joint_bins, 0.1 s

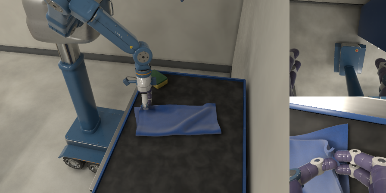R joints 147 36 109 -60 -43 -76, 499 -407 26, 4 -15 -99, -21 96 -16, 0, tips 0 -9 130, 12 4 131, -12 3 131. L joints 159 0 90 0 -69 90, 546 225 246, 0 0 -100, 0 -100 0, 126, tips 0 75 145, 12 -74 147, -12 -74 147. Torso joints 779. Camera 756 -1120 766, -25 70 -67, 96 27 -8

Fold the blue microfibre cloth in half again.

130 126 135 116 128 140 1 128 128 128 128 128 128 128 128 128 128 128 128 128 128 128 255 128 128 128 128 128 128 128 128 128 128
